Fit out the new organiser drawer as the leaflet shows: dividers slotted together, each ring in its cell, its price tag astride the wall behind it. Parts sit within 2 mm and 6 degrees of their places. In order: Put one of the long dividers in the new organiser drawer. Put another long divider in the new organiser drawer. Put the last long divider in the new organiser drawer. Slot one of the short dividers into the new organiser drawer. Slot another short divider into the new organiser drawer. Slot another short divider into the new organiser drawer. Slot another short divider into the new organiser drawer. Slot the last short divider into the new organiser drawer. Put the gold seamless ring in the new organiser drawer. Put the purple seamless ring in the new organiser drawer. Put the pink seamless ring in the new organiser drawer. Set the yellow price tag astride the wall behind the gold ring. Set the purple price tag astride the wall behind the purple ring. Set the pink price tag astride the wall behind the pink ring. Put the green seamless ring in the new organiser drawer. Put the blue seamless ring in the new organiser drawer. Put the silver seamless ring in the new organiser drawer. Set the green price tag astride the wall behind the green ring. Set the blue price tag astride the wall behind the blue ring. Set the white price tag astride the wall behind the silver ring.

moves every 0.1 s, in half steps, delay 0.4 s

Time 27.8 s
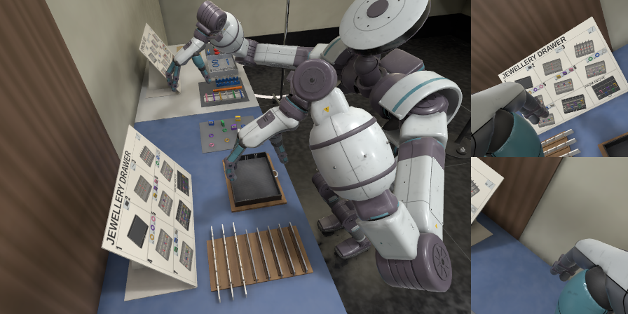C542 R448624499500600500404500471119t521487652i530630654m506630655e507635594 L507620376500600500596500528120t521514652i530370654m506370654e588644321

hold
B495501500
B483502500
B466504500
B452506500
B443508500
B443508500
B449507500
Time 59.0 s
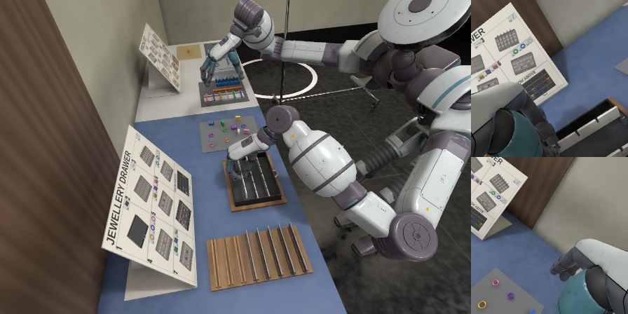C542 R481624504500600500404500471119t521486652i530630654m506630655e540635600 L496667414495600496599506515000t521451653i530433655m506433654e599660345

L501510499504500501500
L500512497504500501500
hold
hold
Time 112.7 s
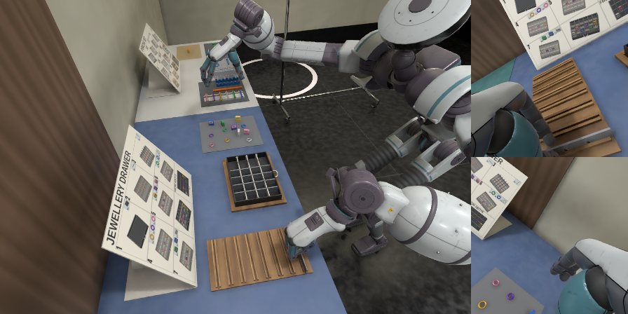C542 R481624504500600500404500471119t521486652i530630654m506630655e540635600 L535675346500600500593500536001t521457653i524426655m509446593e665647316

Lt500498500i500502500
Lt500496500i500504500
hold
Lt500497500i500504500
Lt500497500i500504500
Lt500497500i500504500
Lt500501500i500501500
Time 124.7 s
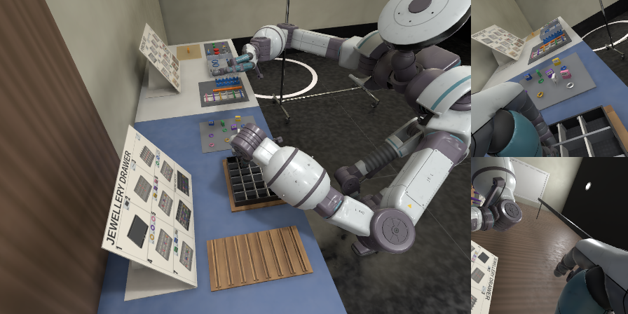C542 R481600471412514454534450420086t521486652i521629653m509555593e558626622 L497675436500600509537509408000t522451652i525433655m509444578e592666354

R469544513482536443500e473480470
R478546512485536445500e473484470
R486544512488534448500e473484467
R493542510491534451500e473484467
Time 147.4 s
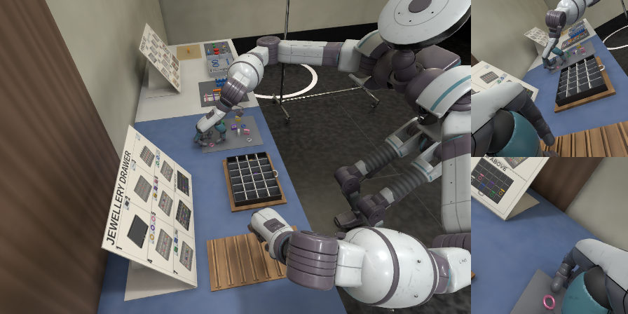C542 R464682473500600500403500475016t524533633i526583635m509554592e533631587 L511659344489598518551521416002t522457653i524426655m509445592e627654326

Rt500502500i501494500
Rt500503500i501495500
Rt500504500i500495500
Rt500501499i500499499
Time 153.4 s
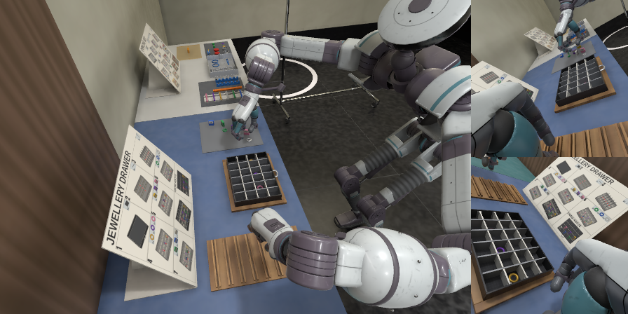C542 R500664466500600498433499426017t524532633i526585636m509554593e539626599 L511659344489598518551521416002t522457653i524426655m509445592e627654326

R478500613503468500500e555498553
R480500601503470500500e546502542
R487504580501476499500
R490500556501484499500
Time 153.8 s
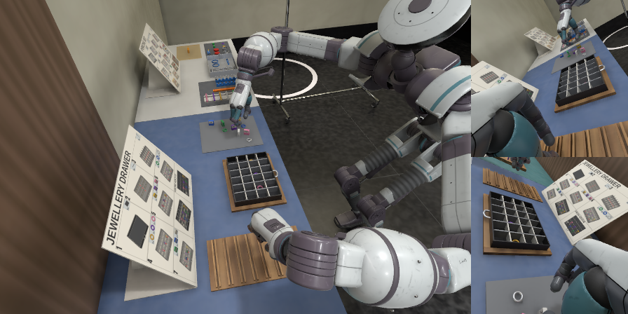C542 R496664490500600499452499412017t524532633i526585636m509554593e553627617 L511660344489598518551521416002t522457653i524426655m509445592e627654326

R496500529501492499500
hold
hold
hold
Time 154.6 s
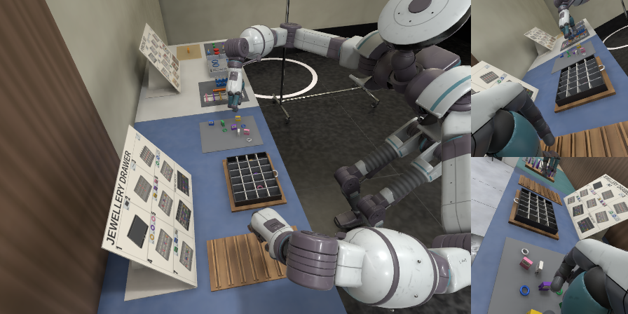C542 R492664514500600500475500403017t524532633i526585636m509554593e564628627 L511660344489598518551521416002t522457653i524426655m509445592e627654326

Rt501464517i497535514
Rt498466508i499530504
Rt497479500i500514499
Rt497490498i500506498
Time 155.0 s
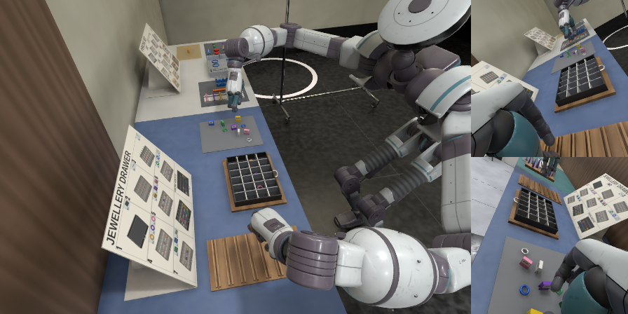C542 R492664514500600500475500403021t524530637i524588641m509554593e564628627 L511659344489598518551521416002t522457653i524426655m509445592e627654326

Ri500503499
hold
hold
hold
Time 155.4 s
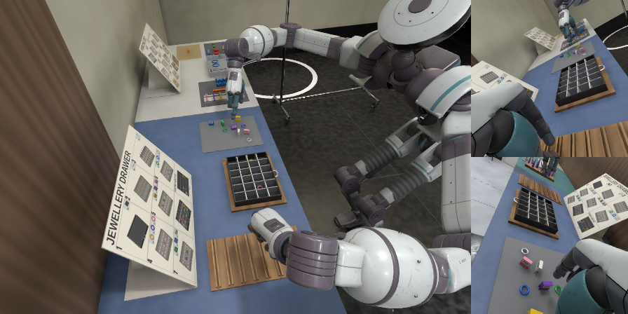C542 R492664514500600500475500403080t523490653i521627654m509554593e564628627 L511660344489598518551521416002t522457653i524426655m509445592e627654326

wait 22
Lt501500501i500498501
Lt521492500i499479502m499500510
Lt548473489i502443496m497483543
Lt558453470i506421481m496427561
Lt539439453i512429470m498375525
Lt507441449i511458474m501392491
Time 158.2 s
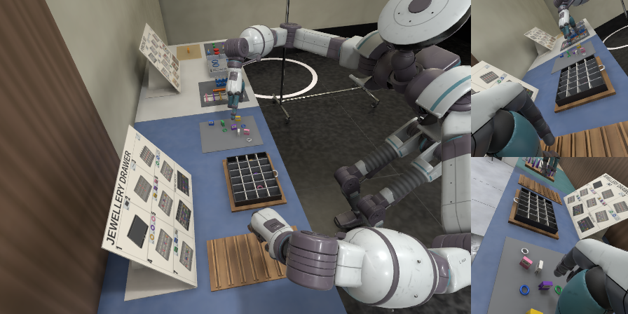C542 R492664514500600500475500403085t521486652i521630653m509554593e564628627 L511660344489598518551521416003t523457653i524424655m509445593e627654326

Lt487459465i507483485
Lt493486487i503495495m501487489
Lt496501504i502504504m500512509
Lt494511514i503512511m500566524
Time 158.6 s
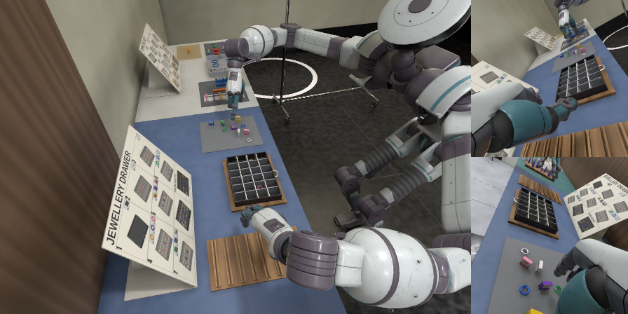C542 R492664514500600500475500403085t521486652i521630653m509554593e564628627 L511660344489598518551521416040t589401616i532338634m505346651e627654326

Lt483517520i503526519m501619493
Lt470522518i503522515m501610441
Lt467514510i501522512m498559427
Lt473506503i500512506
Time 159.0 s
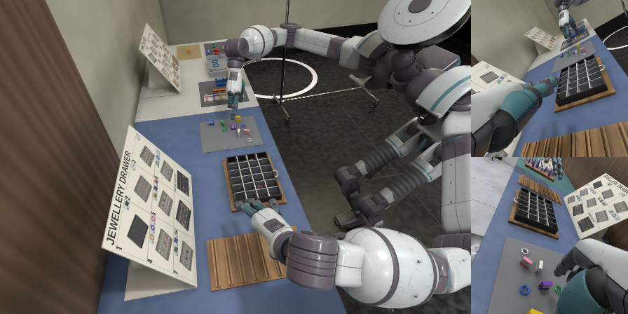C542 R492664514500600500475500403085t521486652i521630653m509554593e564628627 L511660344489598518551521416029t579378596i537331628m506327640e627654326

hold
Lt495508494i500502501m500500496
Lt498511499
Rt500501500i500492502 L500500503t499505500i500501500
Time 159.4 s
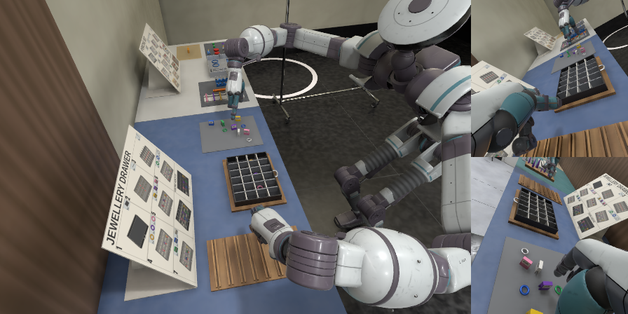C542 R492664514500600500475500403085t521486652i521630653m509554593e564628627 L511660344489598518551521416000t560398620i540360648m507450588e627654326

R500502500t500504501i500489502 L501502528499500499500m500500499
Rt500507501i500487501 L500506562496502499500
R501504501t500509501i500489500 L500512595494502497500
R501504501t500510500i500490500 L499516610493502496500e490512507
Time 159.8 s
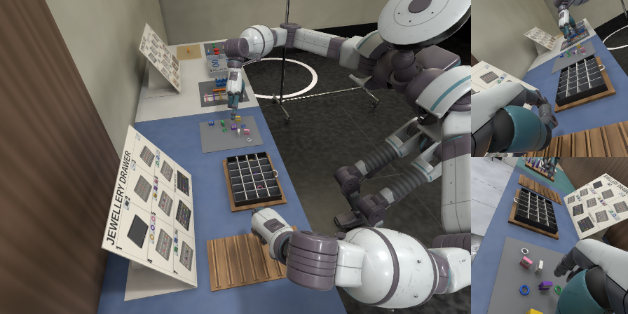C542 R492664514500600500475500403085t521486652i521629653m509554593e564628627 L511660344489598518551521416000t545402617i540363650m507450581e627654326

R500506500t500511500i500490500 L500516619493502496500e486510509
R500504500t500511500i500490500 L500514622493504496500
R500504500t500511500i500489500 L500514622494504495500
R500504500t500511500i500489500 L498516620494504495500
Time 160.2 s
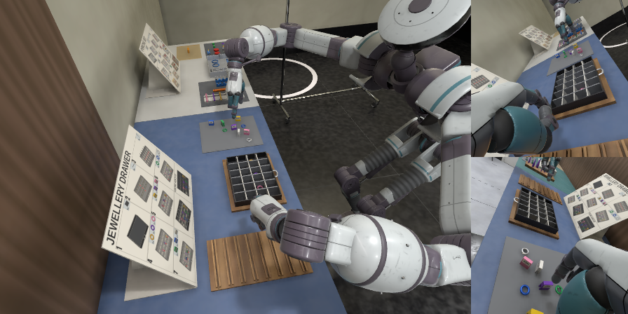C542 R492665514500600500475500403068t522495653i521613654m509554593e564628627 L510661358491599515550517415000t545404617i540364650m507450580e627656327

R500506500t500511500i501489500 L498514620493504496500
R500506500t500511500i501490500 L501514620493504496500e457508526
R500504500t500510500i501490500 L500514622494502497500e455504529
R500502500t500510500i501489500 L498514620494502497500
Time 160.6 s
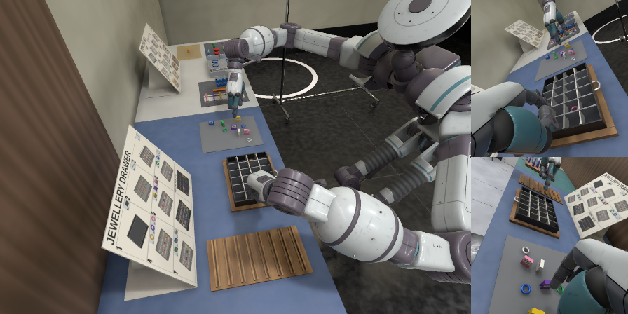C542 R492665514500600500475500403047t522509653i521599654m509554593e564628628 L510664381495599509549510413000t545404617i540364650m507450580e622659330

R500502500t500510500i501490500 L497520616494502497500
R500504500t500510500i500496500 L496526605494504497500
R500504500t500510500i500497500 L497538571497502497500
R500502500t500499500 L500546530
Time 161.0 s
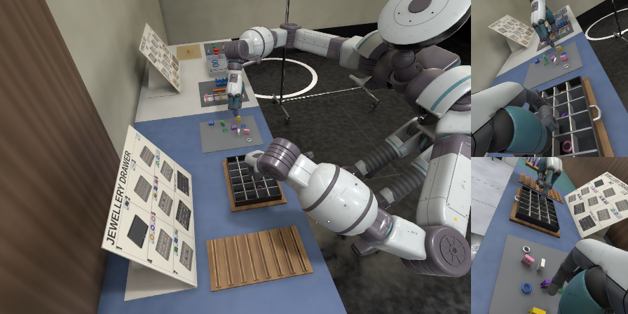C542 R492666514500600500475500403027t522522653i523586655m509554593e564628627 L510667406498600504547504412000t545404617i540364650m507450580e613660335

R500502500t500501499i501494499m500500497 L500540503500500500500
Rt500502500i500499500m499500500 L501522496
Rt500505500 L503506500
L507504501
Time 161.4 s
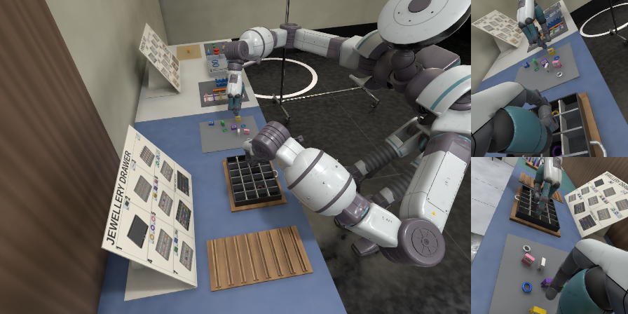C542 R492667514500600500475500403012t522534653i523579655m509554593e564628628 L509673424500600500546500411000t545404617i540364649m507450580e603663343

R500502500t500501500i500499500 L507502501
Rt500503499i501496499m500500497
Rt500502500i500501500m500500501 L501496499
Rt500502500i500499500m500500501 L501490499i500501501
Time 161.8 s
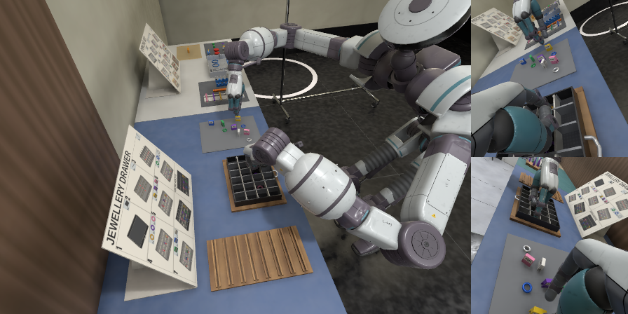C542 R492667514500600500475500403009t522536653i524577655m508554592e564628628 L509677424500600500546500411000t545404617i540363649m507450580e605666343

Rt500503500i500498500m500500498 L500472497
Rt499500500i500502500m500501501 L501454493e490470493
L506456464
Rm500500502 L511476429
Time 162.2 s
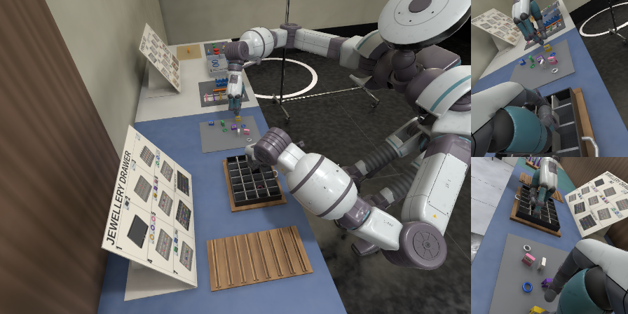C542 R492668514500600500475500403006t522538653i524576654m508554592e564628628 L510677423500600500546500411000t545404617i540364649m507450580e606666342

Rt500499500 L513502409
L512520416
R500500500 L508534447
L502540480
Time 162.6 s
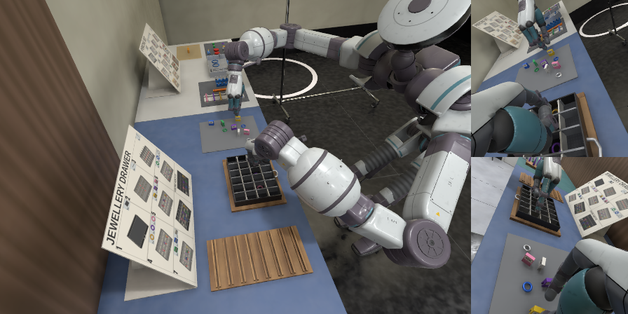C542 R492668514500600500475500403007t521539653i524577654m508555593e564629628 L511670419500600499546500411000t545404617i540364650m507450580e605661341

L500532500
L500520503
L500508503
L499504504
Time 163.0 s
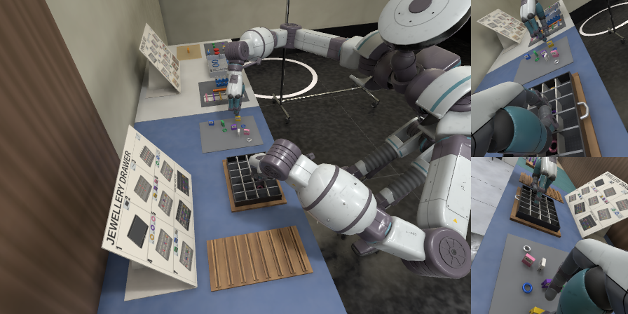C542 R492667514500600500475500403008t521538653i524578654m508554593e564629628 L513674405500600500546500411000t545404617i540364650m507450580e614662335

Li500500499
hold
L500498500
L501490501
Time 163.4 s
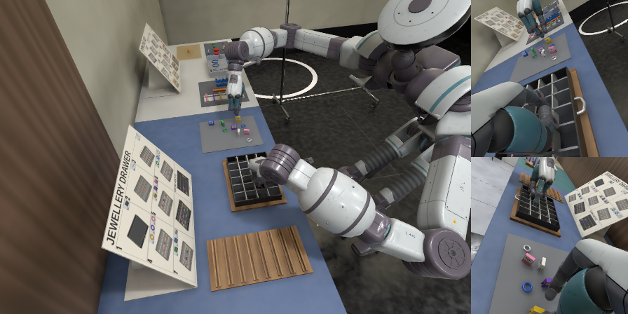C542 R492667514500600500475500403008t521538653i524578654m508554593e564629628 L513677406500600500546500411000t545404617i540364650m507450580e615664335

L501472499i500501501
L501454493
L503456464e505470486
L508474435
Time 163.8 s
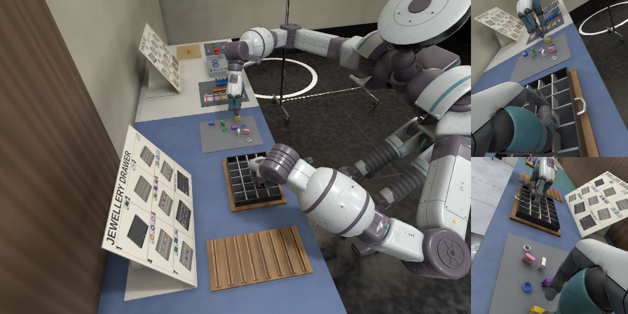C542 R492668514500600500475500403008t521538653i524578654m508554593e564629628 L513677406500600500546500411000t545404617i540364649m507450580e615664336

L511502417
L511522426
L506536452
L503540481
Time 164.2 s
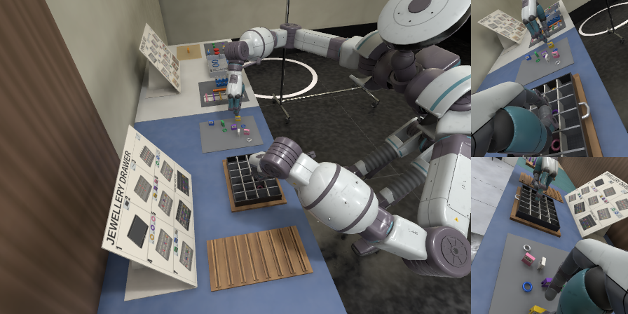C542 R492668514500600500475500403008t521538653i524578654m508554593e564629628 L514670402500600499546500411000t545404617i540364650m507450580e614661335

L500534497
L499534501
L499530499i499505502
L500526494i499507503
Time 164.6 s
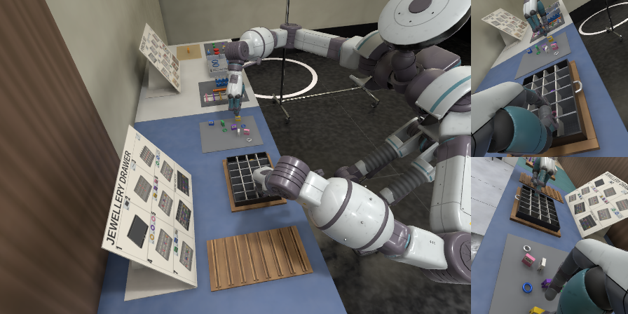C542 R492667514500600500475500403008t521538653i524578654m508554593e564629628 L516673389499600501546501411000t545404617i541362649m507450580e622660331

L500524494
L500520497
L500516500
L499510501i498513505
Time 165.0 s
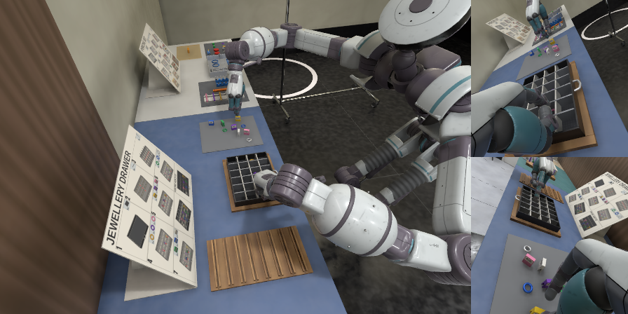C542 R492667514500600500475500403008t521538653i524578654m508554593e564629628 L516675388498600505546505411000t545404617i541357647m507450580e624662330

L499490501i497514505
L499466499490500496500
L496448480493500499500i498513505
L494440456500498503500i501499500e497466492
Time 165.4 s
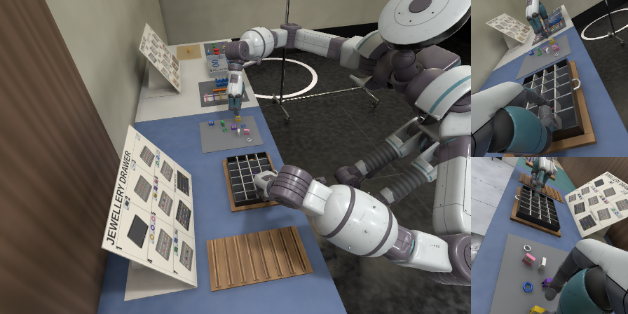C542 R492667514500600500475500403008t521538653i524578654m508554593e564629628 L516675388498600505546505411000t545404617i542355646m507450580e625662330

L492454425506496503500i501495499e514474485
L489472403510494504500i501494498e522484485
L487486390513494507500e526494486
L485488389512496508500e524494489
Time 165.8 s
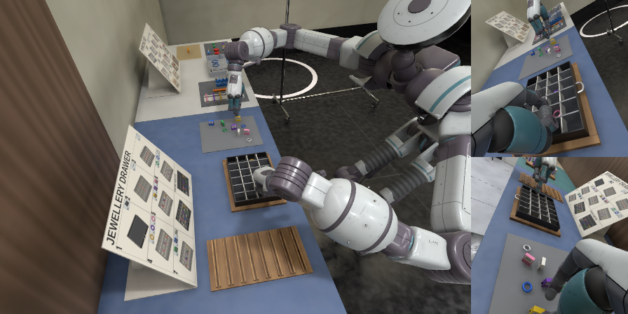C542 R492668514500600500475500403008t521538653i524578654m508554593e564629628 L516668385499600502546502411000t545404617i539370652m507450580e622659330

L488490392512496508500e515494492
L487488396510496507500e507492495
L489490411509494505500
L490494434507496504500
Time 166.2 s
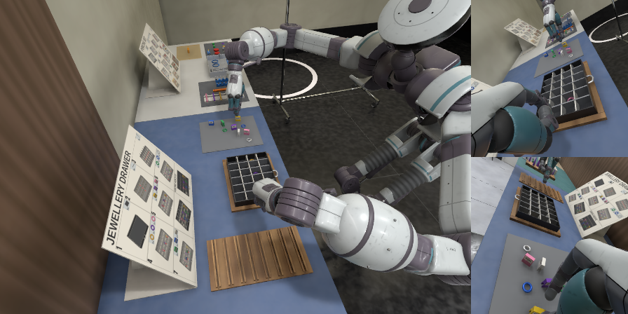C542 R492667514500600500475500403008t521538653i524578654m508554593e564628628 L514662366495599510549511413000t545404617i540364650m507450580e626656327

L494496465
L498498487
L500500500
hold
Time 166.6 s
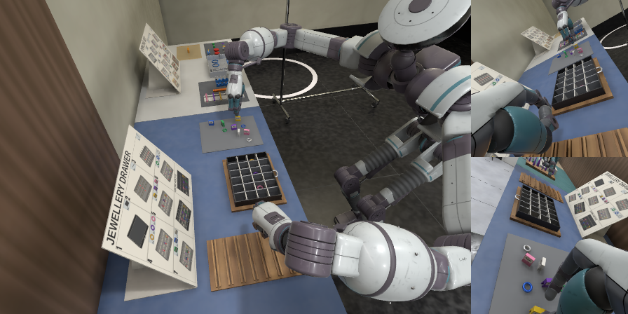C542 R492667514500600500475500403008t521538653i524578654m508554593e564628628 L511660347490598517551520416000t545404617i540364650m507450580e628654326

hold
L504506528496500499500
L507512561493502496500
L509518587491504495500
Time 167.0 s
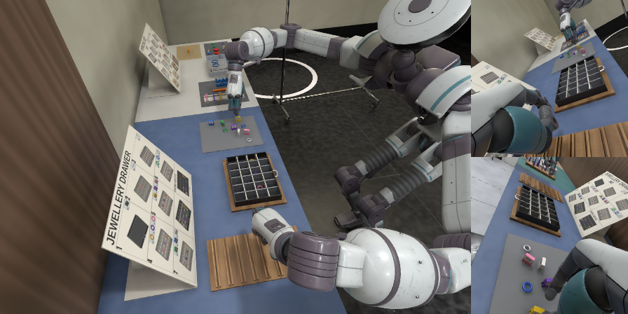C542 R492667514500600500475500403008t521538653i524578654m508554593e564628628 L511659344489598518551521416000t545404617i540364650m507450580e627654326

L510520596490504493500e497508503
L512522603488504495500e494506503
L513522601488506495500e489506506
L512522603490506493500
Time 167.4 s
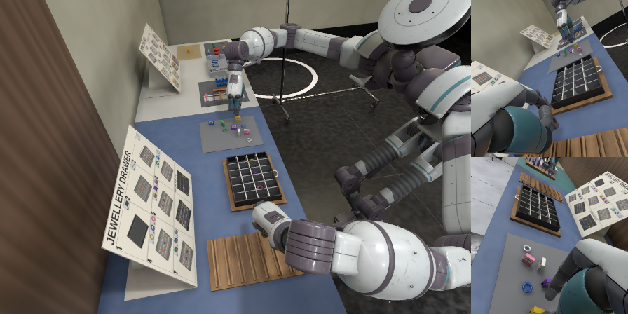C542 R492667514500600500475500403008t521538653i524578654m508554593e564628628 L512661351491599515550517415000t545404617i540364650m507450580e628655326

L510524599490504493500
L510530590491504495500
L509540573493504496500
L506544544
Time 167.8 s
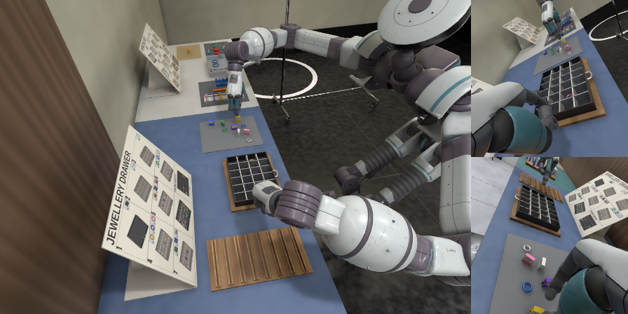C542 R492667514500600500475500403008t521538653i524578654m508554593e564629628 L514666371496600506548508413000t545404617i540364650m507450580e627657327

L502542515
L500530500501500499500
L500518497
L500506494
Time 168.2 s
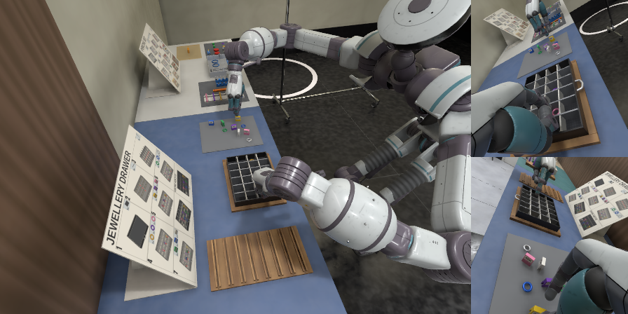C542 R492668514500600500475500403008t521538653i524578654m508554593e564629628 L516672388500600500546500411000t545404617i540364650m507450580e622659330

L502502489
hold
L500500494
L499496499i500502501
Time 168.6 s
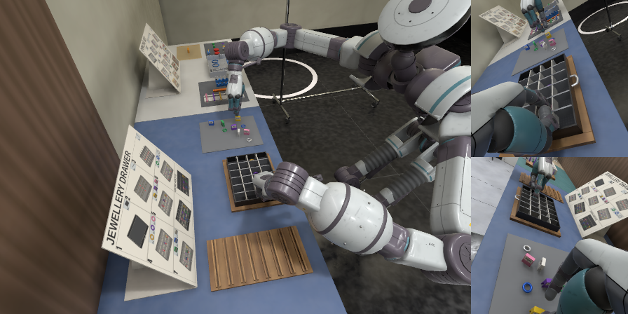C542 R492667514500600500475500403008t521538653i524578654m508554593e564629628 L516677389500600500546500411000t545404617i540363649m507450580e623662331

L500488500
L500466503e493480496
L500446497
L498438476503498503500i500499500
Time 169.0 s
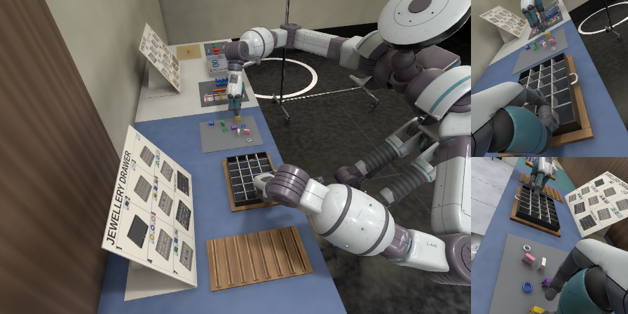C542 R492667514500600500475500403008t521538653i524578654m508554593e564629628 L516677387500600500546500411000t545404617i540363649m507450580e624662330

L494444451506498503500
L491462421509496505500
L489478400512496505500
L490490390513494507500
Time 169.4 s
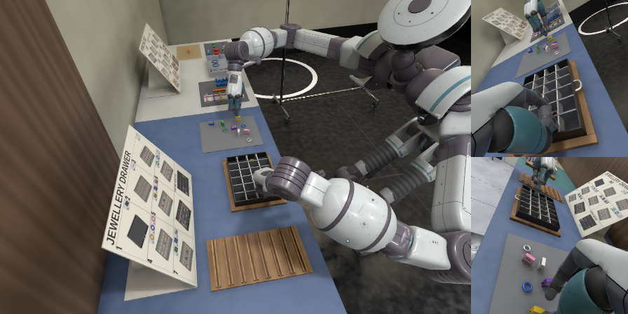C542 R492667514500600500475500403008t521538653i524578654m508554593e564629628 L516670387500600500546500411000t545404617i540365650m507450580e622659330

L487490390513494507500e524494489
L485488394512494508500e514488491
L486486397512496508500e505486494
L489490417509496505500
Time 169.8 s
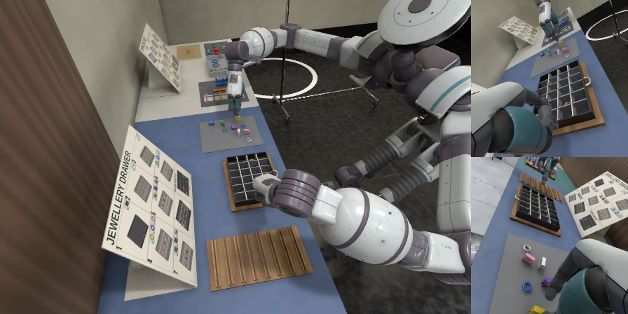C542 R492667514500600500475500403008t521538653i524578654m508554593e564629628 L514663371496600507548508413000t545404617i540363650m507450580e625656328

L492494438506498503500
L494496468501498501500
hold
hold
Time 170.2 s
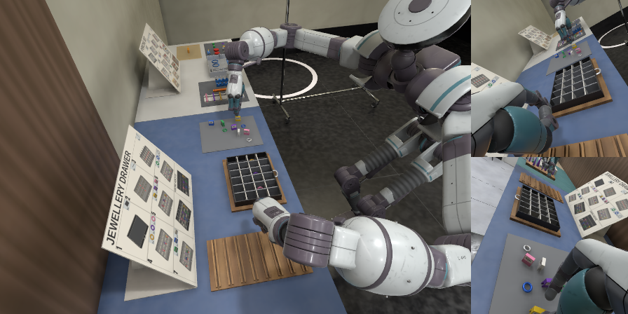C542 R492667514500600500475500403008t521538653i524578654m508554593e564628628 L512660350491598516550519415000t545404617i540364650m507450580e628655326

hold
hold
R499512499
R497524497
